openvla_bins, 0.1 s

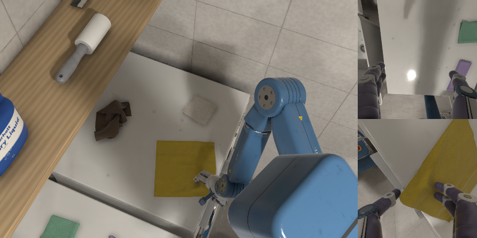R 98 243 1384, -27 20 94, -61 -79 -1, 68, tips 0 -43 145, 12 42 147, -12 42 147. L -375 501 961, -2 51 86, 39 -79 47, 126, tips 0 75 145, 12 -74 147, -12 -74 147. Camera 1320, 2 -51 -86

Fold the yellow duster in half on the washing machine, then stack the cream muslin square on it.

129 128 127 128 128 128 110 128 133 128 128 123 128 128 123 128 128 128 128 128 128 128 255 128 128 128 128 128 128 128 128 128
